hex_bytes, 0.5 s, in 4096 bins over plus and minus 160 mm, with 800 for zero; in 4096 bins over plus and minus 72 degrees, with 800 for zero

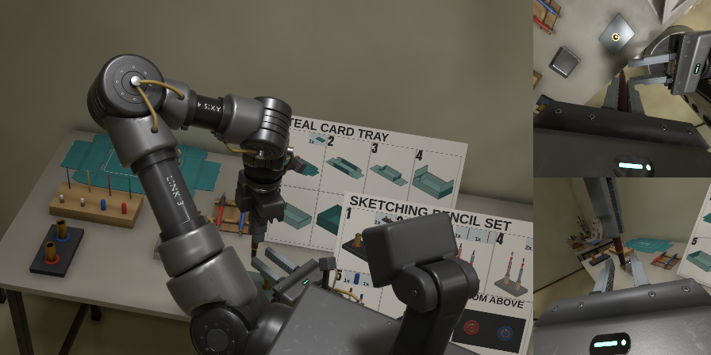R 83 1028 961, -72 0 70, 70 1 72, 28. L 64 975 979, 0 100 -1, 41 0 -91, 13. Base. Camera 1950, 6 65 76, 100 -9 0

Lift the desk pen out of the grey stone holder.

8027E99A3800800800BE58037F67F6806801801E77800800800
